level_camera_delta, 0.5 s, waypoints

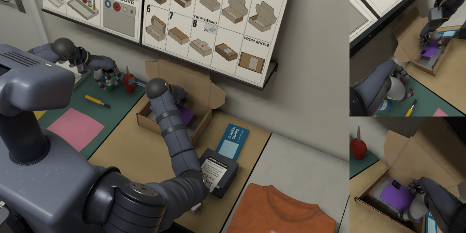R -33 1029 920, 0 100 -1, 46 0 89, 67, tips 15 7 125, 20 89 126, 4 89 125, -12 84 122, -28 87 109. L -247 969 983, 12 99 -7, -86 6 -50, 16, tips 15 -25 124, 15 -68 125, 7 -43 74, -10 -40 66, -21 -39 60. Base. Camera 1135, -2 76 65, 100 2 0

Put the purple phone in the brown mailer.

R510531516500501500486t501521498i500485500m500495500r500497500l500501501 L500500500500500500501t500500500i500500500m500500500r500500499l500500500 B500500500
